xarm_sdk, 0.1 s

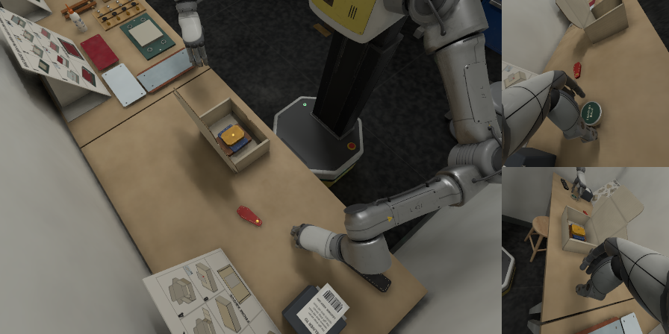R 472 -269 944, 0 0 -100, 53 85 0, 31, tips 15 27 134, 25 74 136, 7 74 135, -11 74 131. L 598 432 832, 0 -1 -100, -49 87 -1, 51, tips 11 -5 134, 16 -97 136, 7 -47 80, -11 -43 71. Base. Camera 774 445 1654, -21 -34 -91, -78 62 -5
right.set_servo_cartesian([472.1, -268.7, 943.5, 180.0, 0.0, 148.2])
right.set_gripper_position(251)
right.move_thumb(14.7, 27.1, 134.5)
right.move_index(25.1, 74.2, 135.5)
right.move_middle(6.7, 73.8, 135.0)
right.move_ring(-11.3, 73.9, 130.9)
left.set_servo_cartesian([598.2, 432.1, 831.7, -179.3, -0.4, -150.8])
left.set_gripper_position(417)
left.move_thumb(11.1, -5.1, 134.0)
left.move_index(16.4, -97.1, 135.7)
left.move_middle(6.7, -47.1, 80.4)
left.move_ring(-11.0, -43.2, 71.2)
base.move(0.0, 0.0, 0.0)

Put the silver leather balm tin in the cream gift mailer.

right.set_servo_cartesian([472.2, -268.8, 943.6, 180.0, 0.0, 148.2])
right.set_gripper_position(253)
right.move_thumb(14.3, 27.3, 134.4)
right.move_index(25.1, 74.1, 135.5)
left.set_servo_cartesian([599.2, 432.1, 813.1, -179.3, -0.1, -150.7])
left.set_gripper_position(380)
left.move_thumb(12.0, -8.3, 133.0)
left.move_index(16.3, -93.8, 134.2)
left.move_middle(6.8, -47.2, 80.4)
left.move_ring(-11.1, -43.5, 70.7)
base.move(0.0, 0.1, 0.0)
